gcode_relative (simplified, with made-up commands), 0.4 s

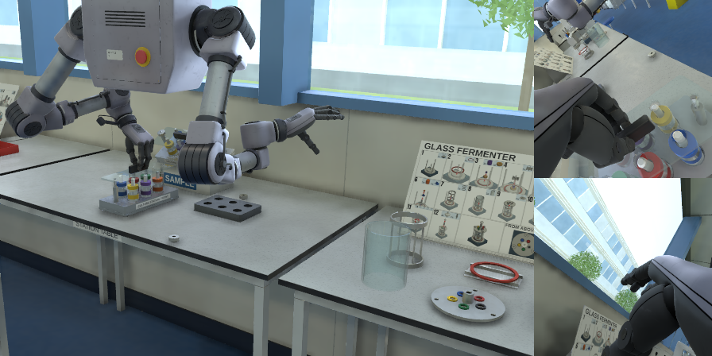R 323 -378 1103, 61 -61 -50, 35 -35 87, 96, tips 15 -12 123, 26 105 124, 5 106 125, -16 106 122, -40 102 103. L 237 243 937, -2 -5 -100, 16 99 -5, 7, tips 15 -36 124, 21 -59 125, 5 -58 125, -12 -43 55, -28 -40 51. Base. Camera -1221 -966 1425, 86 43 -27, 46 -89 3

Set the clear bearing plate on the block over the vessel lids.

T2 G91 G1 X-0.1 Y-0.3 Z-9.9 A0.0 B0.0 C0.0 S0.0
